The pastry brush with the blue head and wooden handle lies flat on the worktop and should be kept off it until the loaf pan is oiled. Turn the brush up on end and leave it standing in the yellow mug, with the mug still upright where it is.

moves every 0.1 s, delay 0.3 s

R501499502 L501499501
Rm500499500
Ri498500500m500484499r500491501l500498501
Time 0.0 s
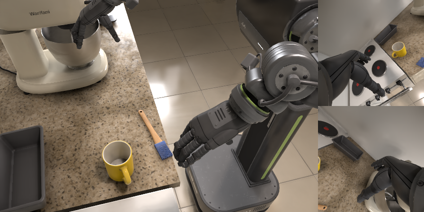C549 R455607399500600500403500476081t513490603i518589604m503590605r489590602l476588586e500555478 L516608320500600500597500524081t513510603i518411604m503410605r489410602l476412586e610578307

Ri496500500m500463488r500464495l502480506
Ri496500500m501452468r502446473l505455497
Ri497500500m502463463r502456456l506448474
Rm502483472r502478462l504466460
R501500501
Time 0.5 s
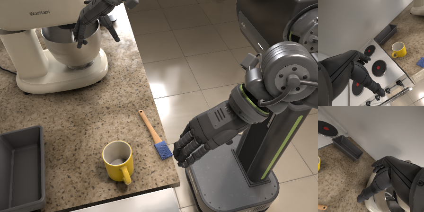C549 R455607399500600500403500476069t513490603i514589604m504553594r489555597l478567591e500555478 L516608320500600500597500524081t513510603i518411604m503410605r489410602l476412586e610578307

Rm500499494r500500495l500500487
Rm500500496r500501496l500501495
R506501498t500506501i500495501
R513504493t500509500i499490498
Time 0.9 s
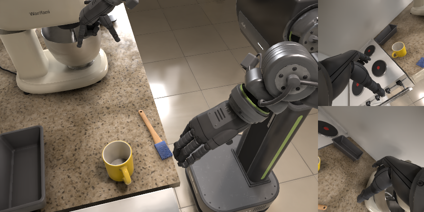C549 R455607399500600500403500476060t513489603i513589604m505536565r491533559l482533552e500555478 L516608320500600500597500524081t513510603i518411604m503410605r489410602l476412586e610578307

R523509486500498500500t500512495i500488494r500500499
R532513480500497500500t500513489i500487487
R540520475500495500500t500511488i500489489
R547526471500494500500t500508493i500497497
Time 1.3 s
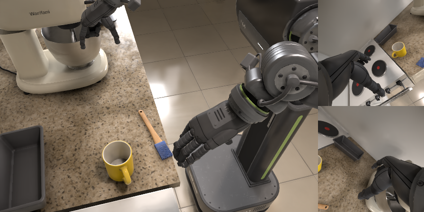C549 R458608397500600500403500476046t513499603i513578603m505537563r491534556l482533550e500555476 L515608320500600500597500524081t513510603i518411604m503410605r489410602l476412586e610578307

R549533469499493500500t500507498i501495499m500500499r500500499
R549539469499493500500t500499499i500499499m500500499
R546546471499493500500t500500499i500499499
R542552474500493500500t501509498i501492498m500500498r500500498l501500499
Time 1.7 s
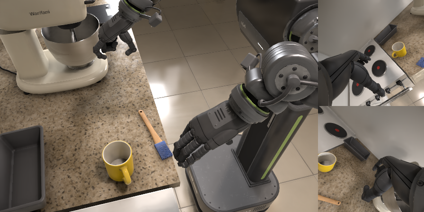C549 R471616388500600500405500470030t513511593i513569594m505537562r491534556l482533550e501555470 L516608320500600500597500524081t513510603i518411604m503410605r489410602l476412586e610578307

R537557477500493500500t500501498i500499499m500500501r500500501l501500500e495530467
R532561481500494500500t500503499i500496498m500500501r500500501e488546473
R527565484499494500500t499496499i499504499r500500501e483562480
R522567488499494500500t500498500i500503500e482574485
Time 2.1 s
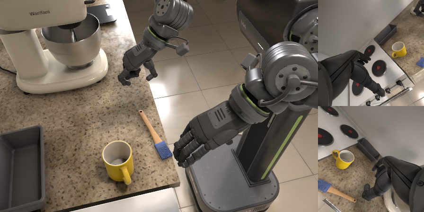C549 R484631379500600500407500463021t513516591i514563592m505537561r492534554l482533549e501561459 L516608320500600500597500524081t513510603i518411604m503410605r489410602l476412586e610578307

R517568491499495500500e485581490
R513567494499496500500e490585496 Le499502499
R509563496e495582501 L502499502
R506556498e501575503 Le500498501
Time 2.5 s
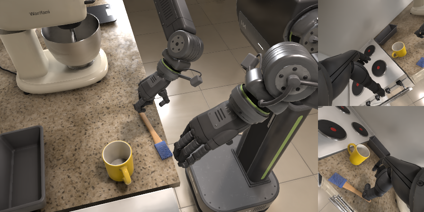C549 R491652374500600500410500457027t513512591i513566591m505537562r492534556l483533550e495581454 L515608320500600500597500524081t513510603i518411604m503410605r489410602l476412586e610579307

R504546500e504563505
R502536502e505546505
R501524502e505530501
hold
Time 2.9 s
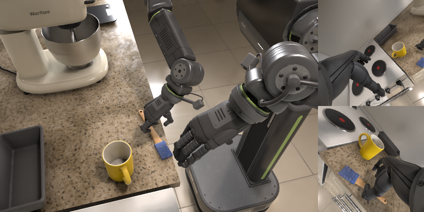C549 R493670372500600500411500455027t513512591i513567591m505537562r492534556l483533550e495605454 L516608320500600500597500524081t513510603i518411604m503410605r489410602l476412586e610578307

hold
R501501501
hold
hold
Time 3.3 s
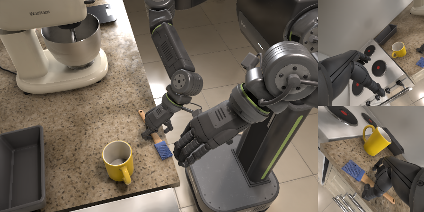C549 R493676372500600500410500455027t513512591i513567591m505537562r492534556l483533550e496612454 L516608320500600500597500524081t513510603i518411604m503410605r489410602l476412586e610578307

hold
hold
R501499502
R501498502
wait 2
R501499502
hold
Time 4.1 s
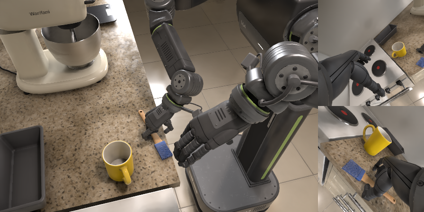C549 R493676372500600500411500455027t513512591i513567591m505537562r492534556l483533550e496612455 L516608320500600500597500524081t513510603i518411604m503410605r489410602l476412586e610578307

hold
R501500501
R501502501
R500504501
R500506501
R500507500e503511500
R500507500e504515501
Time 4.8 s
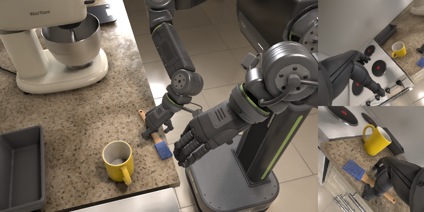C549 R493677373500600500410500455027t513512591i513567591m505537562r492534556l483533550e496612455 L516608320500600500597500524081t513510603i518411604m503410605r489410602l476412586e610578307

R500507501e504516502
R500507501500500500500e503512501
R501508502
R501507501
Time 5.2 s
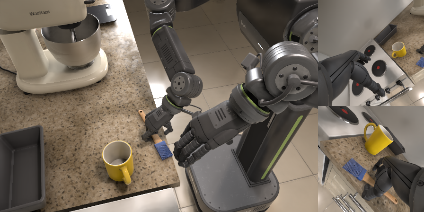C549 R493679372500600500411500455027t513512591i513567591m505537562r492534556l483533550e496616455 L516608320500600500597500524081t513510603i518411604m503410605r489410602l476412586e610578307

R501507501
R501507501
R501507501
hold
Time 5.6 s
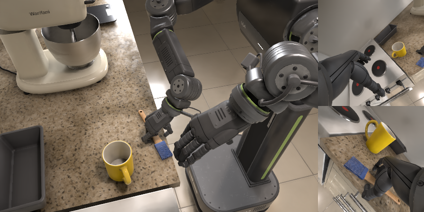C549 R493681372500600500411500455027t513512591i513567591m505537562r492534556l483533550e497618455 L516608320500600500597500524081t513510603i518411604m503410605r489410602l476412586e610578307

hold
R501499501
hold
hold
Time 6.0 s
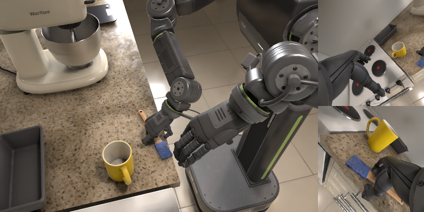C549 R493683372500600500411500455027t513512591i513567591m505537562r492534556l483533550e497619455 L516608320500600500597500524081t513510603i518411604m503410605r489410602l476412586e610578307

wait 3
Rt500503500i500497500
Rt500505500i500495500
hold
Ri501495500
Ri501495500
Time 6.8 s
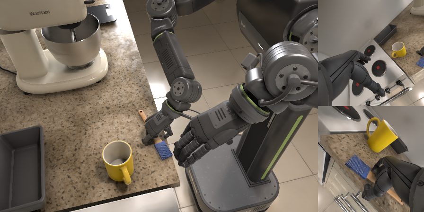C549 R493683372500600500411500455025t513513591i513566591m505537562r492534556l483533550e497619455 L516608320500600500597500524081t513510603i518411604m503410605r489410602l476412586e610578307

Ri501495500
Rt500496500i500495500
Ri500495500
Ri500495500
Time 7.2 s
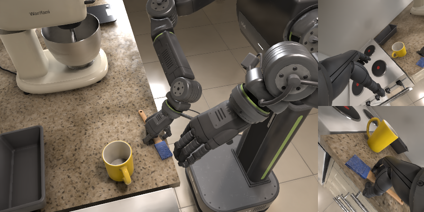C549 R493683372500600500411500455018t513517591i514559591m505537562r492534556l483533550e497619455 L516608320500600500597500524081t513510603i518411604m503410605r489410602l476412586e610578307

Ri501495500
Ri501495500
Ri501495500
Ri500495500
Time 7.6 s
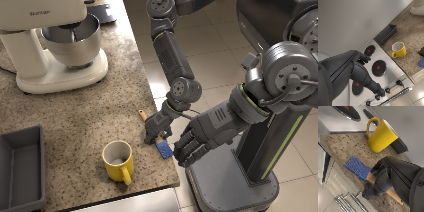C549 R493683372500600500411500455019t513513591i515553592m505537562r492534556l483533550e497619455 L516608320500600500597500524081t513510603i518411604m503410605r489410602l476412586e610578307

Ri500495500
Rt500501499i500499499
Rt500505499i500498498m500500499r500500499
R501500502t500508499i501496497m500500497r500500497l500500498
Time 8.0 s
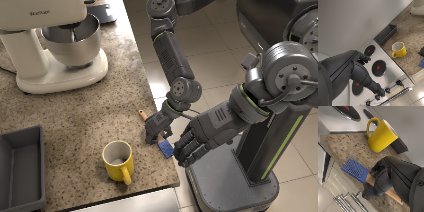C549 R493683372500600500411500455017t513513591i515549592m505537562r492534556l483533550e497619455 L516608320500600500597500524081t513510603i518411604m503410605r489410602l476412586e610578307

Rt500508499i501494497
Ri501493496m500500497
R500500501i502491496m500500497r500500498l500500498
Rr500500498
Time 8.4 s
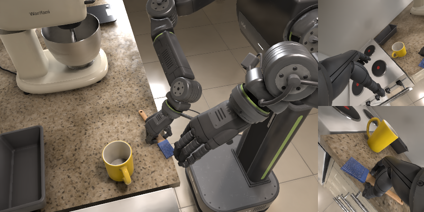C549 R493683372500600500411500455013t513517591i515549592m505537560r492534554l482533549e497619455 L516608320500600500597500524081t513510603i518411604m503410605r489410602l476412586e610578307

Rm500500497r500500498l501500498
hold
Rm500500497r500500498l500501498
hold
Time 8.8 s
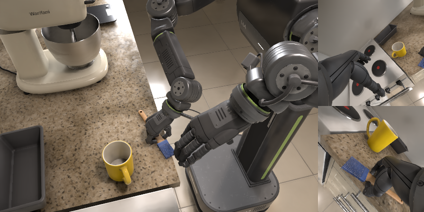C549 R493683372500600500411500455012t514518591i516550592m505537557r492533552l482533547e497619455 L516608320500600500597500524081t513510603i518411604m503410605r489410602l476412586e610578307

hold
R500492501m500501498r500501498l500500498
R500482501
R500468501499500499500e493475499
R500456501498500499500e490458499
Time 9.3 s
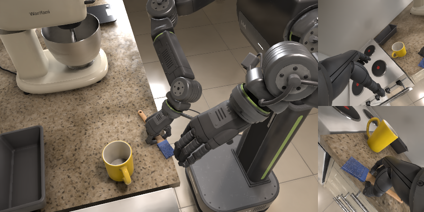C549 R493683372500600500411500455012t514518592i516550592m505537554r492534549l482534544e497619455 L516608320500600500597500524081t513510603i518411604m503410605r489410602l476412586e610578307

R499444500494500496500e487441505
R497436499489499494500t501504497r500501499l500501500e487440513
R495430497485499491500e488450522
R494428495481499490500e490464529
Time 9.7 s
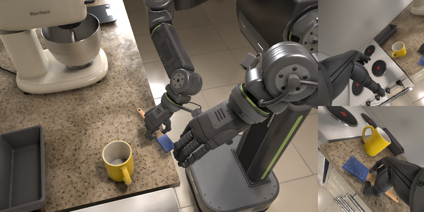C549 R493671372501600498411500455013t514518592i516550593m505538552r492534548l482534543e494608455 L516608320500600500597500524081t513510603i518411604m503410605r489410602l476412586e610578307

R492429492479499488500
R490433490478499488500
R487438487477499488500
R486445484477499488500
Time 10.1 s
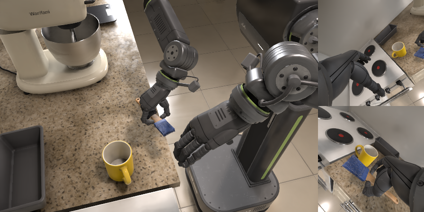C549 R491650370511597480411500455013t515519591i516550593m505538552r492535547l482535543e491595463 L516608320500600500597500524081t513510603i518411604m503410605r489410602l476412586e610578307

R484452482476499488500
R484459481476499488500
R483465480476500488500
R482471479476500488500
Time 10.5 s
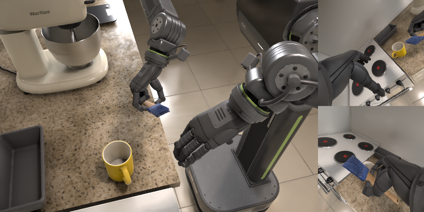C549 R487632364523587457412501453013t515519591i516550593m505538552r492535547l482535543e490593469 L516608320500600500597500524081t513510603i518411604m503410605r489410602l476412586e610578307

R482477477476500487500
R481483477476499488500
R482488476476499488500
R482493476476499488500
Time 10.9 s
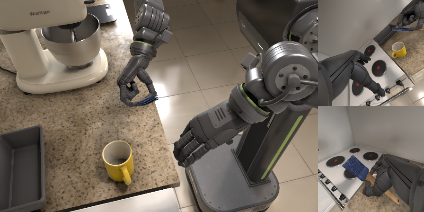C549 R482621356534570438412501453013t515519591i516550593m505538552r492535547l482535543e490598470 L516608320500600500597500524081t513510603i518411604m503410605r489410602l476412586e610578307

R483498477477500488500
R484502478478500488500
R486505481479500489500
R488506484482500491500
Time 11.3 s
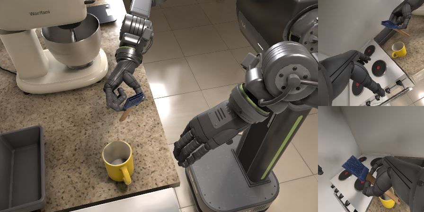C549 R476617348543547423413501451013t515519591i516550593m505538552r492535547l482535543e491606467 L516608320500600500597500524081t513510603i518411604m503410605r489410602l476412586e610578307

R490508487485501493500
R492509489489501495500t499504498r499501500
R494507493
hold
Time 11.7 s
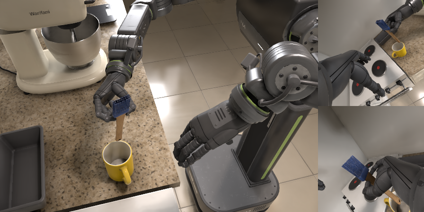C549 R472619341548525416413500451013t515519591i516550593m505538552r492535547l482535543e493613462 L516608320500600500597500524081t513510603i518411604m503410605r489410602l476412586e610578307

hold
hold
R502499501
hold
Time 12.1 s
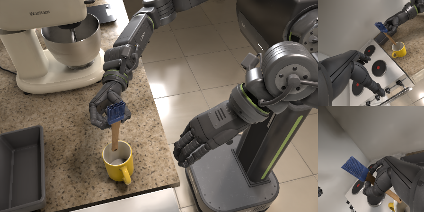C549 R470620339548520415413500451012t514519591i516550593m505538552r491536547l482535543e496617459 L516608320500600500597500524081t513510603i518411604m503410605r489410602l476412586e610578307

hold
R500505502501500497500
R499511502501501495500
R498521501502501494500
R499528500502501495500
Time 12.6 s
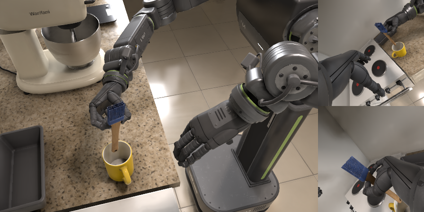C549 R471620339548520415413500451012t514519591i516550593m505538552r491536547l481535543e496617458 L516608320500600500597500524081t513510603i518411604m503410605r489410602l476412586e610578307

R501536499
R502541499e512522490
R503542499e514522490
R503539499e513519489
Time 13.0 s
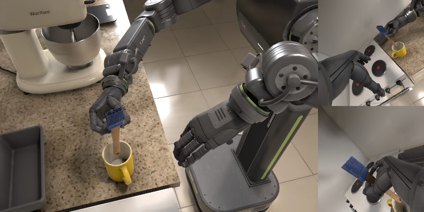C549 R470627339548519415413506452012t514519591i516550593m505538552r491536547l481535543e498622457 L516608320500600500597500524081t513510603i518411604m503410605r489410602l476412586e610578307

R503534499e513517489
R503529499e512514489
R502522500e510511491
R502516500e508507492
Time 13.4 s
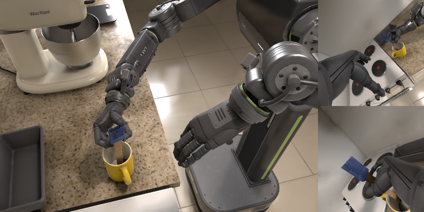C549 R470640338549519415413507452012t514519591i516550593m505538552r491536547l481535543e502629454 L516608320500600500597500524081t513510603i518411604m503410605r489410602l476412586e610578307

R502510501e504504494
hold
hold
hold
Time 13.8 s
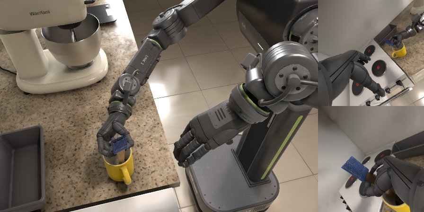C549 R470647337548519415413507452012t514519591i516550593m505538552r491536547l481535543e504631452 L516608320500600500597500524081t513510603i518411604m503410605r489410602l476412586e610578307

hold
hold
hold
hold
R501498502
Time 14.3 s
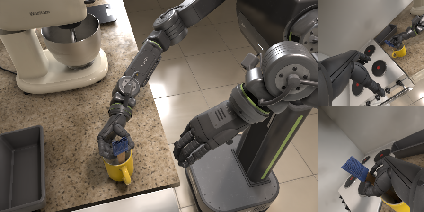C549 R471648337548519415413507452012t514519591i516550593m505538552r491536547l481535543e504632452 L516608320500600500597500524081t513510603i518411604m503410605r489410602l476412586e610578307

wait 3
R502498501t500502499i500494497
Rt499500500i500499500
Rt500499500i500501500
Rt500498500i501501500e499497499
R501498503t500497499i500502499
R500498504t500497499i500502499
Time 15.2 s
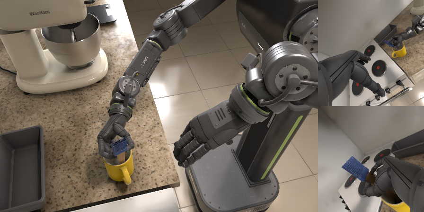C549 R471648337548519415413507452014t513518592i516552594m505538552r491536547l481535543e504631452 L516608320500600500597500524081t513510603i518411604m503410605r489410602l476412586e610578307

R498497507t498492500i498512499m500499504r500500501l500499502
R496495511t499489505i497517499m500500505r500498505l501498503
R492491517t499486510i497519505m500500506r500499504l501498505
R489486523t500486512i498518511m500500505
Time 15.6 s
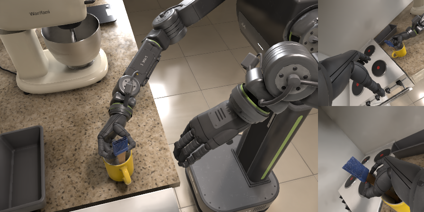C549 R471648338548519415412507452018t513515591i516554593m505538552r491536547l481535543e503631453 L516608320500600500597500524081t513510603i518411604m503410605r489410602l476412586e610578307

R486479528t503485507i500515512m500500504r500500502
R484473532t501490503i500514506m500499503
R484468532t500495500m500500502r500500502l500500502
R485466530t499497500i500504499
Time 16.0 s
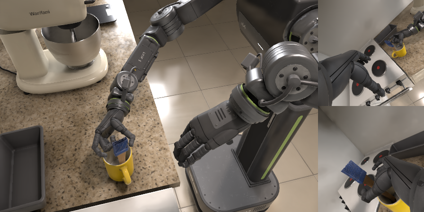C549 R468645342548519414412507452047t512498603i512578601m505537559r491535552l482533548e500629459 L516608320500600500597500524081t513510603i518411604m503410605r489410602l476412586e610578307

R488468525r500500502
R491472520
R495480513
R498488508
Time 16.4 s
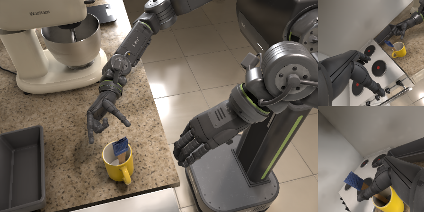C549 R463636352548519414412507452060t513490603i513589604m505537562r491535554l482533549e495622468 L516608320500600500597500524081t513510603i518411604m503410605r489410602l476412586e610578307

Rr500499501
hold
hold
hold
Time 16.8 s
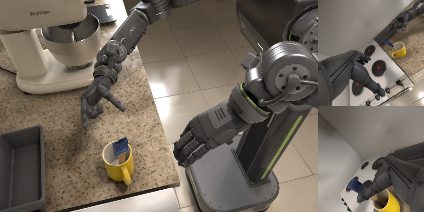C549 R460630355548519414412507452061t513489603i513589604m505537562r491534555l482533550e493619471 L516608320500600500597500524081t513510603i518411604m503410605r489410602l476412586e610578307

hold
hold
hold
hold
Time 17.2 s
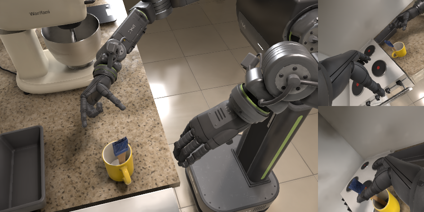C549 R460630356548519415412507452061t513489603i513589604m505537562r491534556l482533550e493619472 L516608320500600500597500524081t513510603i518411604m503410605r489410602l476412586e610578307

hold
hold
hold
hold
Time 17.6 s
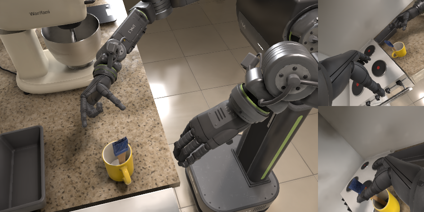C549 R460630356548519415412507452061t513489603i513589604m505537562r491534556l482533550e493619472 L516608320500600500597500524081t513510603i518411604m503410605r489410602l476412586e610578307

hold
hold
hold
hold
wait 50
done
